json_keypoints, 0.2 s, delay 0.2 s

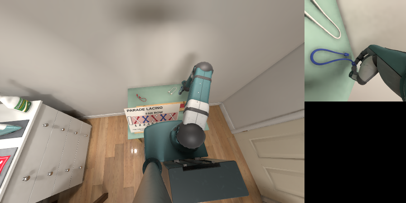R 617 -270 33, 8 -50 -86, 99 16 1, 1, tips 18 34 106, 19 57 108, 7 44 64. Base. Head -6 63. Camera 3 167 965, 45 -4 -89, -10 -100 0
{"arm": {"points": [606.9, -210.4, 136.5, 606.5, -272.1, 33.0, 627.5, -268.8, 33.1], "thumb": [17.9, 34.5, 105.6], "index": [18.8, 57.0, 107.6], "middle": [6.7, 44.4, 64.0]}, "base": [0.0, 0.0, 0.000], "head": [-0.098, 1.101]}

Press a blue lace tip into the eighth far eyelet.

{"arm": {"points": [597.6, -200.3, 136.9, 597.4, -260.0, 32.4, 617.1, -257.0, 32.6], "thumb": [17.7, 35.5, 104.6], "index": [19.5, 53.9, 105.6], "middle": [6.7, 44.3, 64.3]}}
